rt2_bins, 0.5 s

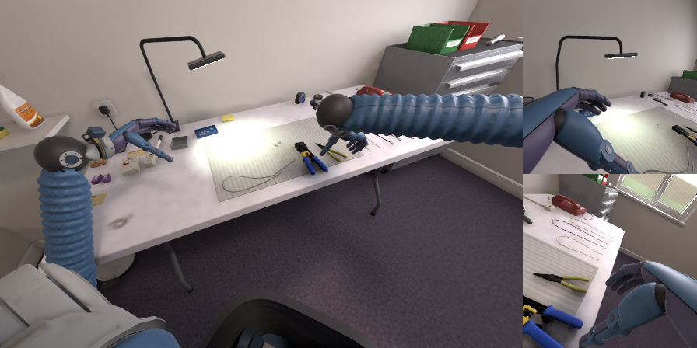R 728 38 127, 27 19 -94, 62 -78 2, 91, tips 15 -12 144, 23 94 142, 6 94 142, -11 95 138. L 456 519 227, 60 -57 -56, -78 -56 -26, 116, tips 15 27 139, 23 -111 142, 6 -111 142, -11 -111 137. Camera 140 39 534, 64 34 -69, 41 -91 -6

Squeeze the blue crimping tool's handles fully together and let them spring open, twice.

0 128 125 130 128 128 128 55 128 128 128 128 128 128 128 128 128 128 128 128 128 128 128 128 128 128 0 128 128 128 128 128 128 128 128 128 128 128 128
